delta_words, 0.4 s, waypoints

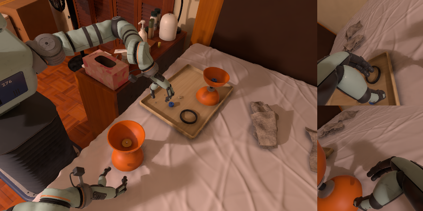R -86 634 250, 21 46 87, 86 33 -38, 48, tips 13 9 105, 17 70 105, 3 70 105. L 55 529 527, 0 100 0, -98 0 20, 41, tips 13 -12 105, 18 -66 105, 3 -66 105. Base. Camera 687, 7 74 67, 100 -9 0

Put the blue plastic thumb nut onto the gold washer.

R right 0 close 1t500501500i500500500m500500500 L right 67 down 98 away 96 tipaway 0 open 1t500500500i500501500m500499500 B500500500
